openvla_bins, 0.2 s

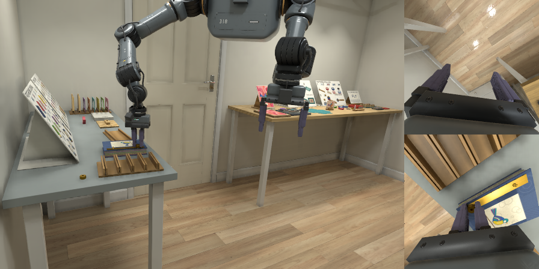R -269 37 1112, -6 96 27, -100 -5 -6, 18. L 218 -15 740, -6 96 27, 95 14 -28, 94. Base. Camera 397, 6 -96 -27

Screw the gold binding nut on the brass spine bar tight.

128 128 128 123 206 150 1 128 128 128 128 128 128 255 128 128 128
